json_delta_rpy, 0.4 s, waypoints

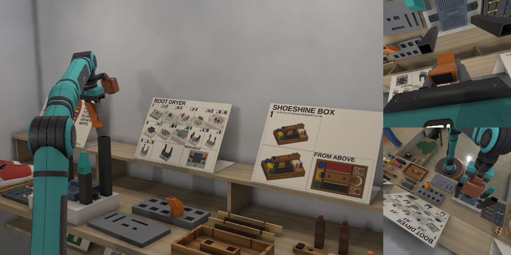R 779 206 1171, 19 -8 -98, 33 94 -1, 39. Camera -790 -626 1461, 95 25 -19, 26 -97 0

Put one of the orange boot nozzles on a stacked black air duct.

{"arm": {"position": {"x": 32.1, "y": 149.3, "z": -3.2}, "rotation": {"roll": 0.3, "pitch": 0.0, "yaw": 0.1}, "grip": 0.27}}
